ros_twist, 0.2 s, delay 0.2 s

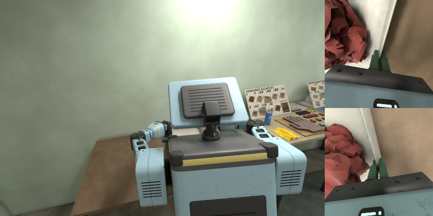R 599 -167 92, 0 6 -100, 0 -100 -6, 6. L 600 159 92, 0 -6 -100, 0 100 -6, 6. Base. Camera -447 173 906, 92 2 -40, -2 -100 -9

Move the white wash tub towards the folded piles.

right_twist: {linear: {x: 0.000, y: 0.000, z: 0.000}, angular: {x: 0.00, y: 0.00, z: 0.00}}
right_gripper: {position: 0.000}
left_twist: {linear: {x: 0.000, y: 0.000, z: 0.000}, angular: {x: 0.00, y: 0.00, z: 0.00}}
left_gripper: {position: 0.000}
cmd_vel: {linear: {x: 0.005, y: -0.024}, angular: {z: 0.01}}
